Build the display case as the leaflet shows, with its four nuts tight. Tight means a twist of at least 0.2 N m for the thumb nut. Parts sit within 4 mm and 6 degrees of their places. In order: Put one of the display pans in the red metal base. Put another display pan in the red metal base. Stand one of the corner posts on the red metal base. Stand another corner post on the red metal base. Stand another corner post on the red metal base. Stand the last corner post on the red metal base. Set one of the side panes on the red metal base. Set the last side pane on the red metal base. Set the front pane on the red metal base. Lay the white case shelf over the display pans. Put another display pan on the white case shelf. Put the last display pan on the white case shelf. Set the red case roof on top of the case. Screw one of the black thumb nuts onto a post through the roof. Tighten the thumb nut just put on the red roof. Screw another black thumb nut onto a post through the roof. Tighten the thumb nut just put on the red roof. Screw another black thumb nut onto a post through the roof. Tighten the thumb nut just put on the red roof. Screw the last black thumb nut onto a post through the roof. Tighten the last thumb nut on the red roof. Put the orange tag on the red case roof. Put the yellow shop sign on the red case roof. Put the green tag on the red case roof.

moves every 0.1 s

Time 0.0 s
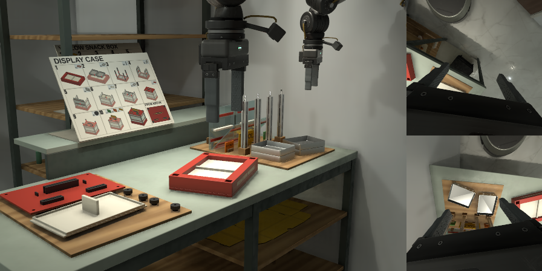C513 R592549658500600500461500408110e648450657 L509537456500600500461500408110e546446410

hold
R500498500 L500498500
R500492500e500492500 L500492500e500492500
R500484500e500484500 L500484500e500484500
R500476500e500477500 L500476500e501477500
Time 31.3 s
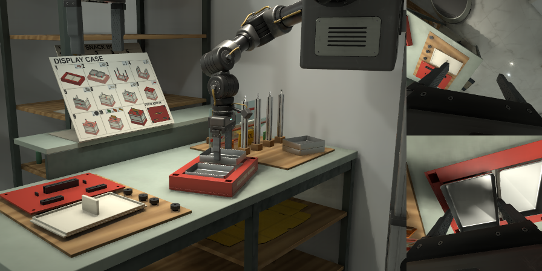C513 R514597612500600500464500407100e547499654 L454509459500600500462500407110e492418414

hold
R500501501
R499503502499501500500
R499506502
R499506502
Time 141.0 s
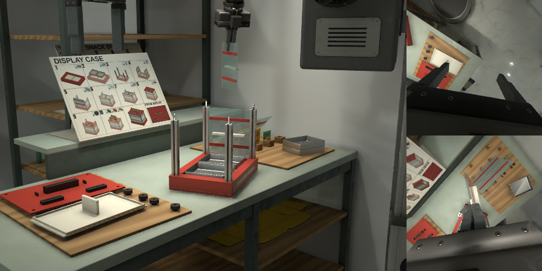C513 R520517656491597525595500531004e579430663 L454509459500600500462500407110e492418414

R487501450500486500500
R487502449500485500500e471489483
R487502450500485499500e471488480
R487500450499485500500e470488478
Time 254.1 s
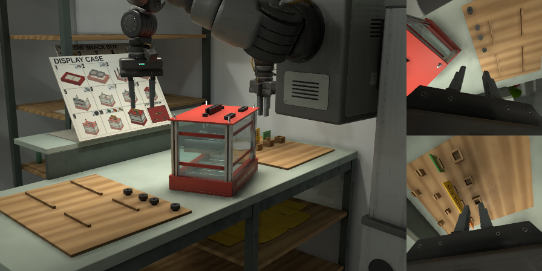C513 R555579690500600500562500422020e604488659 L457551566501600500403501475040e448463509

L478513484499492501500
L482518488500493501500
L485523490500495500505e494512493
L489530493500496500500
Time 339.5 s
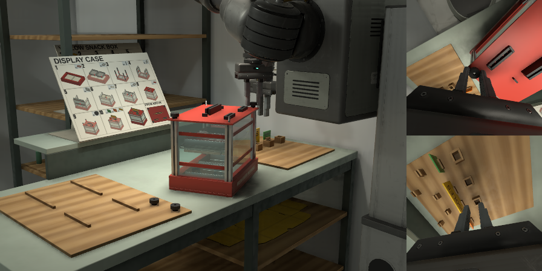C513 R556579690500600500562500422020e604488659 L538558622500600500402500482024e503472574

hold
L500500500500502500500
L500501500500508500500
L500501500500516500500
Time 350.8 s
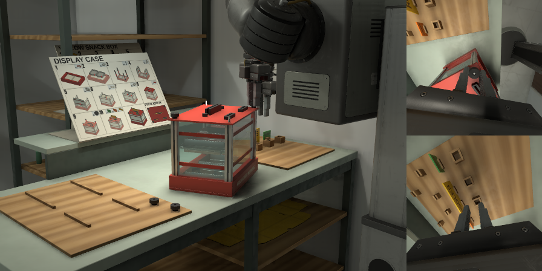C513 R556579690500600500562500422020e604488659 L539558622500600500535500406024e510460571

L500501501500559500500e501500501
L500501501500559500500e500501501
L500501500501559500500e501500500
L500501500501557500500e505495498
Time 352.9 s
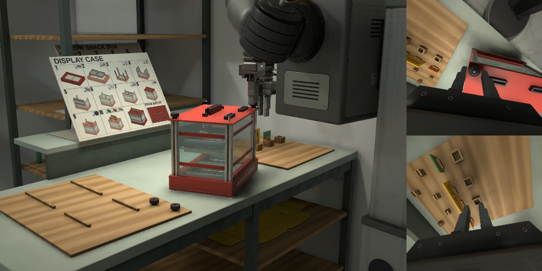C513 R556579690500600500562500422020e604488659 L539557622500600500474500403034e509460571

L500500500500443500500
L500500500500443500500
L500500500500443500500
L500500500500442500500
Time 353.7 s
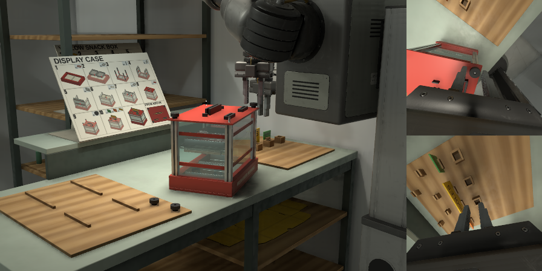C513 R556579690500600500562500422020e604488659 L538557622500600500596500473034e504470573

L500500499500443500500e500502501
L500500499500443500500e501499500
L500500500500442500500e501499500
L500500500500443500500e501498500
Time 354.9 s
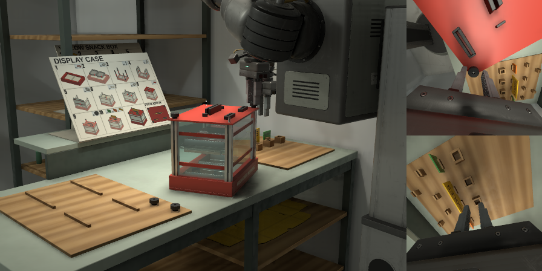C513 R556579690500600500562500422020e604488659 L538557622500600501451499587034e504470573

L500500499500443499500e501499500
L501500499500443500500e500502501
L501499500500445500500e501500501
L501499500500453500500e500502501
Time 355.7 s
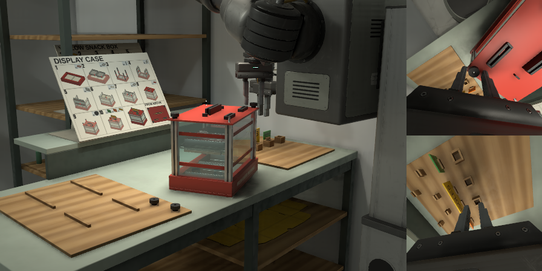C513 R556579690500600500562500422020e604488659 L538558622500600500401500487034e503472574

L500502500
hold
hold
hold
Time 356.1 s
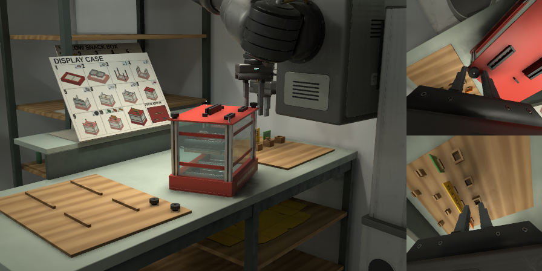C513 R556579690500600500562500422020e604488659 L539559622500600500402500482034e503473574

hold
L501500499
hold
hold
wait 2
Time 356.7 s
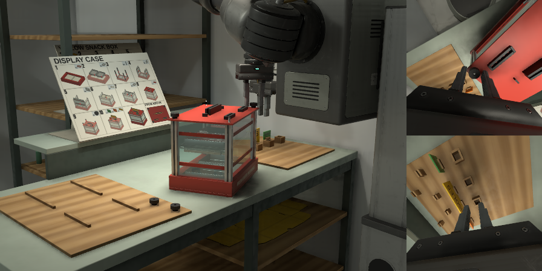C513 R556579690500600500562500422020e604488659 L539559622500600500402500483034e503473574

L500500500500500500466
hold
hold
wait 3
L500500500500501500500
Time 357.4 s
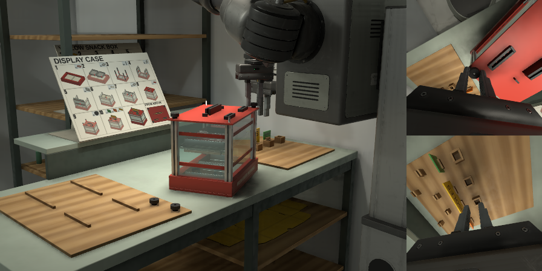C513 R556579690500600500562500422020e604488659 L539559622500600500402500483023e503473574

L500500500500508500500
L500500500500515500500
L500500500500523500500
L500500499500529500500
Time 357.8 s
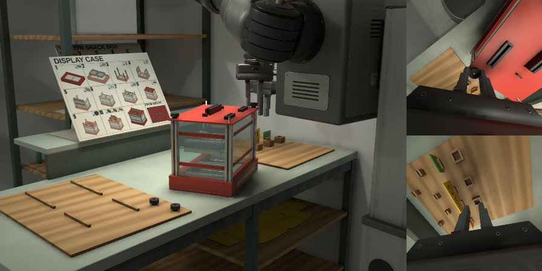C513 R556579690500600500562500422020e604488659 L539559622500600500400500500023e504472574

L500501499500540500500
L500501499500551500500e505486497
L500501499500556500500e508484497
L500501500500558500500e508484497
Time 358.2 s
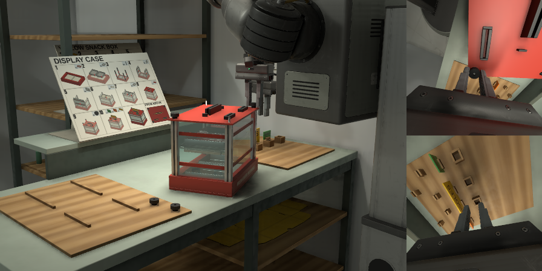C513 R556579690500600500562500422020e604488659 L539559621500600500420500560023e505467573

L500501500500559500500
L500501499500559500500
L500501499500559500500
L500500500500559500500
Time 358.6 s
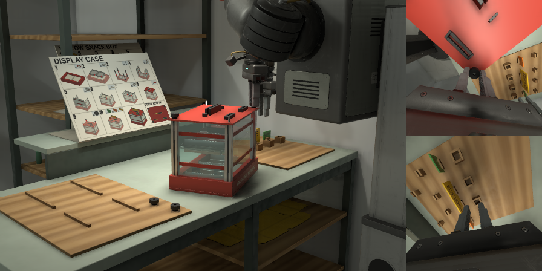C513 R556579690500600500562500422020e604488659 L539559621501600500488500599023e509462572

L500501500500558500500e507493498
L500501500500559500500e502498499
L500501500501559500500e499502500
L500500501501559500500e500500500
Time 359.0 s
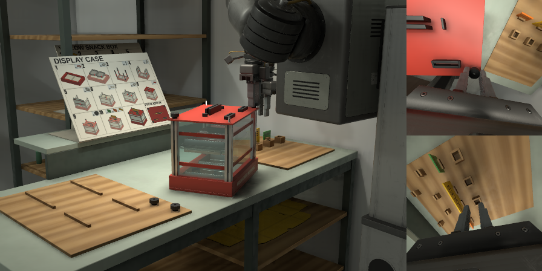C513 R556579690500600500562500422020e604488659 L539559621500600500563500578023e510460571

L500500501501558500500e500500500
L500500501500558500500e499501501
L500500500500558500500
L500500500500559500500e500500500
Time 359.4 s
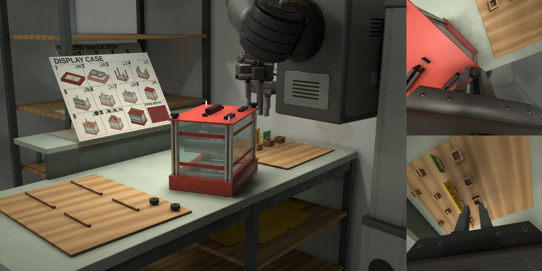C513 R556579690500600500562500422020e604488659 L539559621500600500600500509023e511460571

L500500500501559500500e498502500
L500500501501559500500e499501500
L500501500500559500500e500500500
L500501500500559500500e500501501
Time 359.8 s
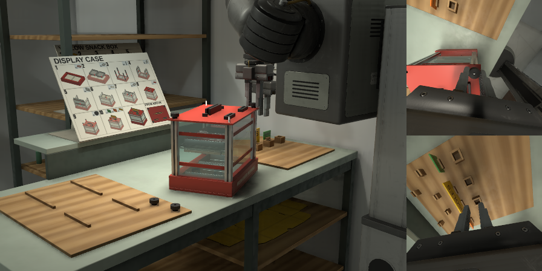C513 R555579690500600500562500422020e604488659 L539559621500600500576500435023e510460571

L500501500500559500500e499502500
L500500500500558500500e499501500
L500500500500560500500e500501500
L500500501500559500500e502498500
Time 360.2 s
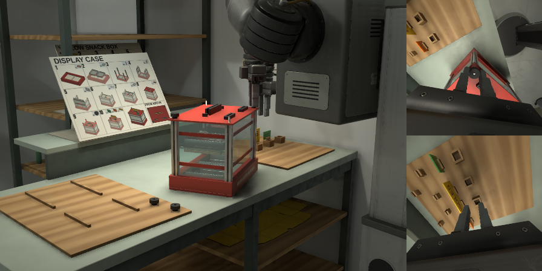C513 R556579690500600500562500422020e604488659 L539559621500600500505500400023e510461571

L500500500501558500500
L500500500501557500500
L500500500501549500500
L500500500500536500515
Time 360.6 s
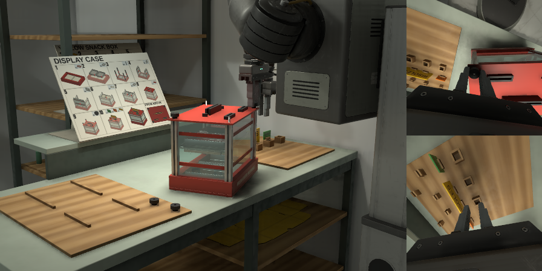C513 R556579690500600500562500422020e604488659 L539559621500600500436500423023e513457571

L500500500500519500511
L500500500500507500500
hold
L500500500500500500500
hold
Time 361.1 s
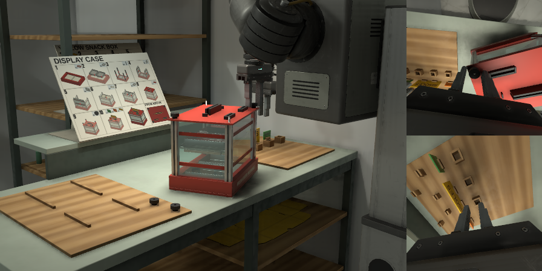C513 R556579690500600500562500422020e604488659 L539559622500600500423500436034e514456570

hold
L500496500500492500500
L500493500500484500500
L500494500500476500500
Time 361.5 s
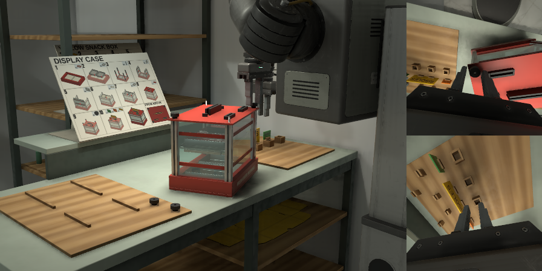C513 R556579690500600500562500422020e604488659 L539557622500600500433500426034e514456570

L500497499500471500500
L500499499500459500500
L500500499500449500500
L500500499500442500500
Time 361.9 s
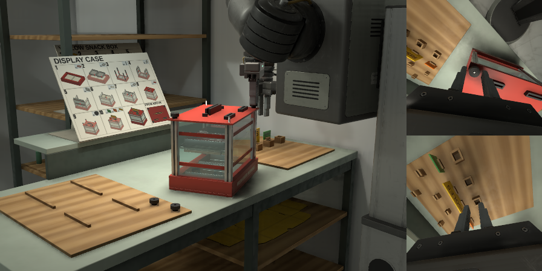C513 R556579690500600500562500422020e604488659 L539557621500600500486500401034e510459571

L500500499500440500500
L500500500500440500500
L500500500500441500500
L500500500500440500500
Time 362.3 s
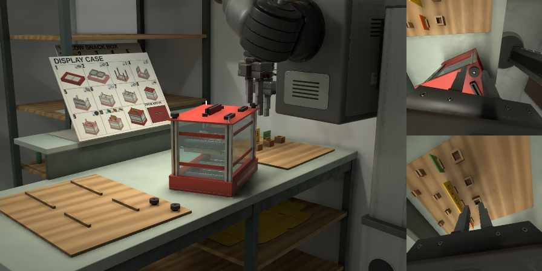C513 R556579690500600500562500422020e604488659 L539557621500600500563500422034e506465572

L500501500500440500500
L499501500500441500500
L499500500500441500500e498506501
L499500500500441500500e500503501
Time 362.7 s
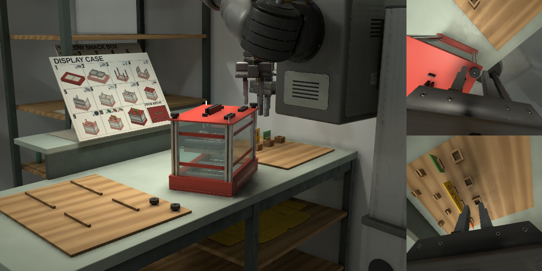C513 R555579690500600500562500422020e604488659 L538557622500600500600500492034e504470573

L501500500500441500500e502500501
L501500499500440500500e500501501
L500500499500440500500e501499500
L500500500500441500500e501499500
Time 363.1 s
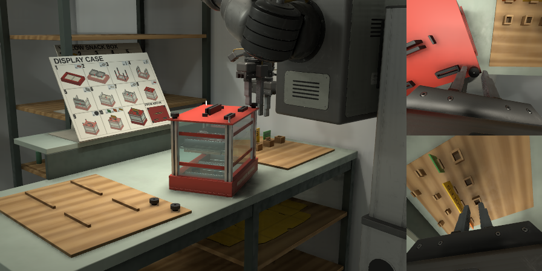C513 R556579690500600500562500422020e604488659 L539557621500600500574500567034e504470573

L500500500500440500500e501500500
L500499499500440500500e501499500
L500499499500442500500e499501500
L500499499500452500500e500498500
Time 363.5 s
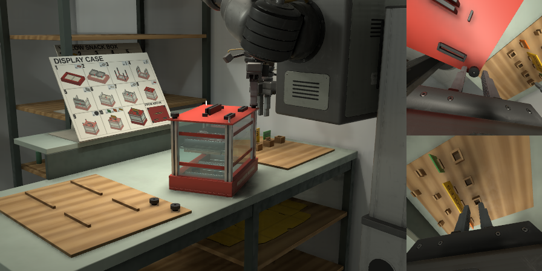C513 R556579690500600500562500422020e604488659 L539557621500600500503500600034e504470573

L500501499500463499500e501499500
L500504499500473500500
L500506499500478500500
L500505500500487500500
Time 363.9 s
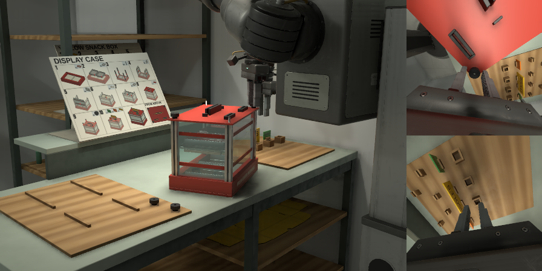C513 R556579690500600500562500422020e604488659 L539559621500600500467500595034e504471574

L500502500
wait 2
L500500499500500500500
L500500500500500500466
hold
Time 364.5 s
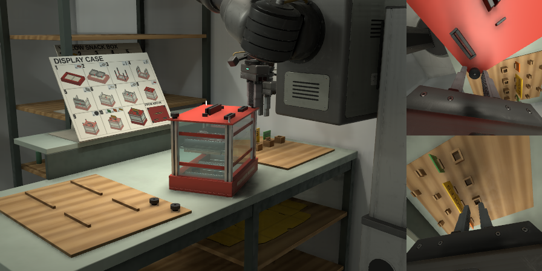C513 R556579690500600500562500422020e604488659 L539559621500600500466500594034e503472574

hold
hold
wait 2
L500500499500501500500
L500500499500508500500
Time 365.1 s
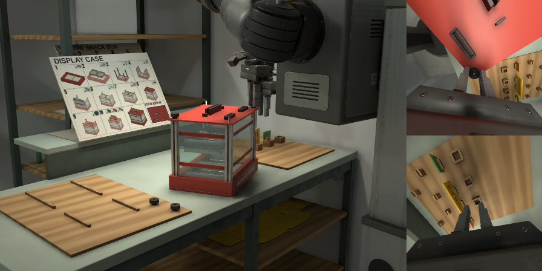C513 R556579690500600500562500422020e604488659 L539559621500600500466500594024e503472574

L500501500500516500500
L500501500500522500500
L500500500500527500500
L500500500500538500500
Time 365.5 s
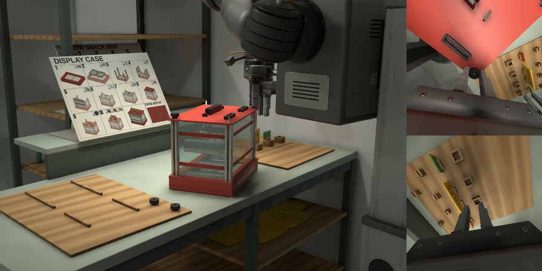C513 R556579690500600500562500422020e604488659 L539559621500600500487500599024e504470573

L500500500500549500500e507486498
L499500500500555500500
L499500500500556500500
L500499500500556500500
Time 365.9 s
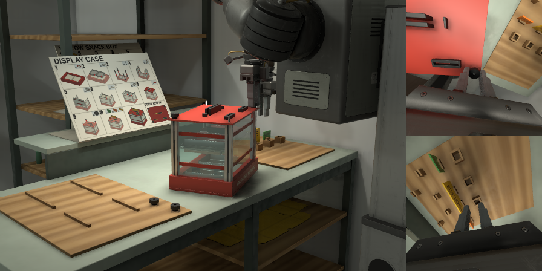C513 R556579690500600500562500422020e604488659 L539559621500600500559500581024e507465573

L500499500500556500500
L500499500500556500500
L500499499500556500500e506491497
L500499499501557500500e503496498
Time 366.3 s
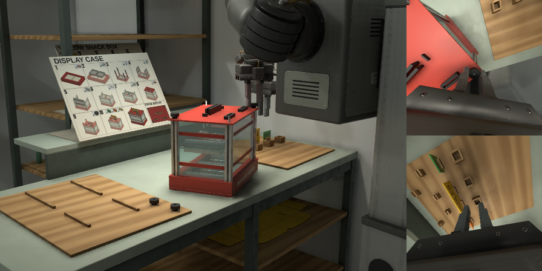C513 R556579690500600500562500422020e604488659 L539559621500600500596500527024e510461572

L500499499500554500500e501497499
L499499500500546500500e501498500
L499499499500534500500e498500500
L499499499500519500500e497502500
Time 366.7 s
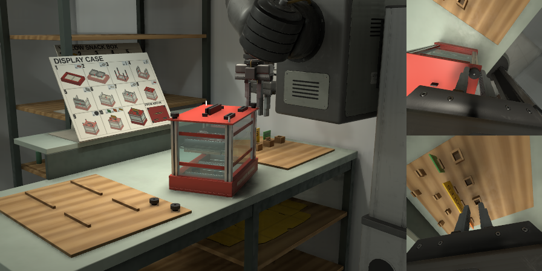C513 R556579690500600500562500422020e604488659 L539559621500600500590500456023e510460571

L499499499500508500500e498502500
hold
L500499500
hold
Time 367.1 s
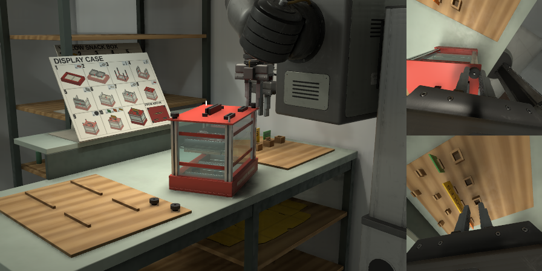C513 R556579690500600500562500422020e604488659 L538559621500600500587500450023e509461571

L500499500500503500500
L500499500500510500500
L501499500500517500500
L501499500501519500500e500500500
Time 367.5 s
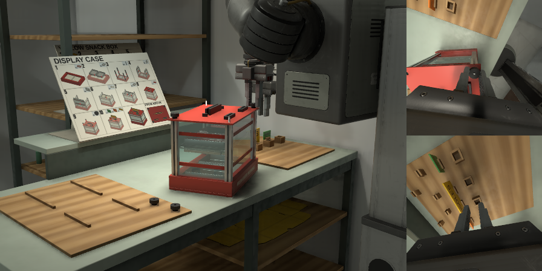C513 R556579690500600500562500422020e604488659 L539559621500600500578500437023e510460571

L500500500501519500500e498502501
L500500500500519500500e499501501
L500500500500520500500
L500500500500519500500
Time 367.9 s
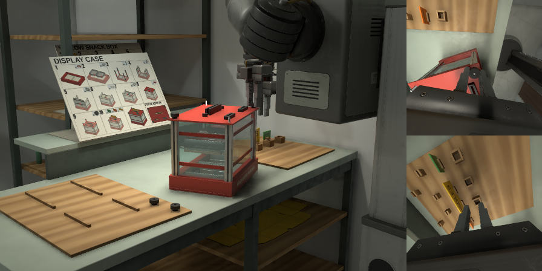C513 R556579690500600500562500422020e604488659 L539559621500600500559500419023e510460571

L500500500500516500500e500500500
hold
hold
L500500500500501500500
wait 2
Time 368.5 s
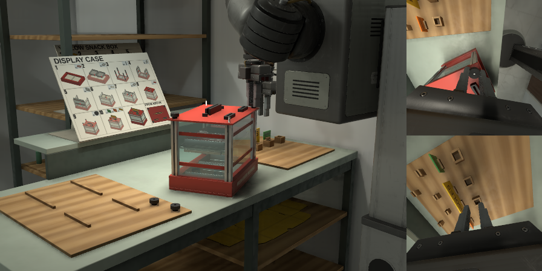C513 R556579690500600500562500422020e604488659 L539559621500600500551500414022e510460571

L500500500500506500500
L500500500500511500500
L500500500500514500500e500501500
L500500501500514500500e497504501
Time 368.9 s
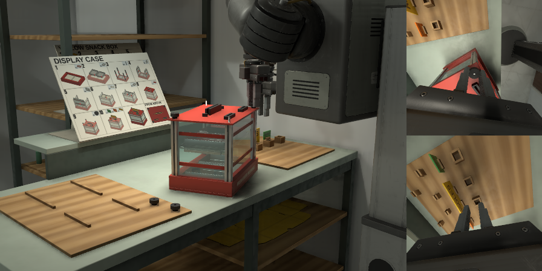C513 R556579690500600500562500422020e604488659 L539559621500600500541500409023e510460571

L500500500500514500500e498503501
L500500500500514500500
hold
hold
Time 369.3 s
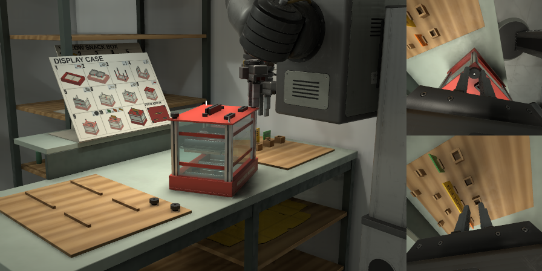C513 R556579690500600500562500422020e604488659 L539559621500600500526500403023e510461572

L500500500500502500500
hold
hold
L500500500500507500500
